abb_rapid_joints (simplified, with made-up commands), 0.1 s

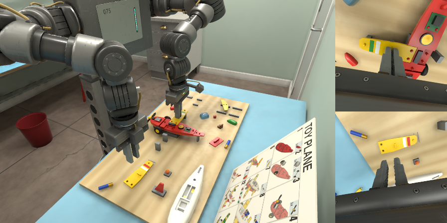R joints 104 43 -117 103 -71 7 146, 515 -336 920, 0 0 -100, -3 100 0, 14. L joints 96 -8 -113 92 -66 5 21, 447 -33 864, 0 1 -100, 18 -98 -1, 3. Torso joints 731. Camera 883 -587 1364, -55 62 -56, 77 64 -4
T_ROB_R: MoveAbsJ [104.5,43.2,-117.0,102.9,-70.9,6.6,146.4], v10, fine, tool0;
T_ROB_R: g_MoveTo 13.9;
T_ROB_L: MoveAbsJ [95.8,-7.8,-113.2,92.4,-66.3,5.2,20.5], v10, fine, tool0;
T_ROB_L: g_MoveTo 2.8;
Set_torso [730.8];

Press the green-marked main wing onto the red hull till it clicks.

T_ROB_R: MoveAbsJ [104.0,43.1,-117.1,102.9,-70.6,6.2,146.5], v20, fine, tool0;
T_ROB_L: MoveAbsJ [96.4,-7.7,-112.8,92.8,-66.6,5.6,20.8], v30, fine, tool0;
T_ROB_L: g_MoveTo 18.2;
